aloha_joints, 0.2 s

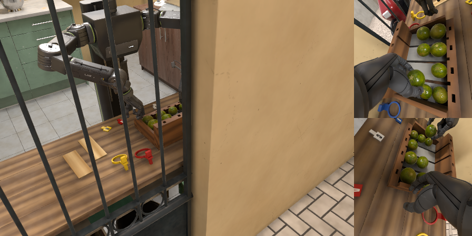R joints 97 45 -111 95 99 -54 -20, 526 -180 104, -10 -28 -95, 40 87 -30, 30, tips 13 18 105, 20 60 105, 5 61 105, -8 34 55, -18 33 50. L joints 97 33 -110 89 94 -45 6, 563 79 115, -12 11 -99, -64 76 16, 26, tips 13 -13 104, 13 -65 105, 5 -37 55, -8 -34 49, -18 -34 44. Torso joints 685. Base. Camera 1518 -639 841, -67 47 -57, 59 80 -3
[1.686, 0.575, -1.926, 1.560, 1.640, -0.790, 0.107, 0.32, 0.013, -0.013, 0.104, 0.013, -0.065, 0.105, 0.005, -0.037, 0.055, -0.008, -0.034, 0.049, -0.018, -0.034, 0.044, 1.695, 0.790, -1.938, 1.662, 1.725, -0.949, -0.351, 0.38, 0.013, 0.018, 0.105, 0.020, 0.060, 0.105, 0.005, 0.061, 0.105, -0.008, 0.034, 0.055, -0.018, 0.033, 0.050, 0.685, 0.000, 0.000, 0.000]

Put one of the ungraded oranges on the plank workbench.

[1.714, 0.758, -1.932, 1.647, 1.721, -0.832, -0.028, 0.13, 0.014, -0.026, 0.102, 0.014, -0.053, 0.103, 0.005, -0.038, 0.053, -0.008, -0.035, 0.047, -0.018, -0.034, 0.044, 1.714, 0.663, -1.940, 1.604, 1.703, -0.892, -0.132, 0.38, 0.012, 0.017, 0.104, 0.019, 0.061, 0.106, 0.005, 0.061, 0.105, -0.008, 0.034, 0.055, -0.017, 0.033, 0.050, 0.684, 0.000, 0.000, 0.000]
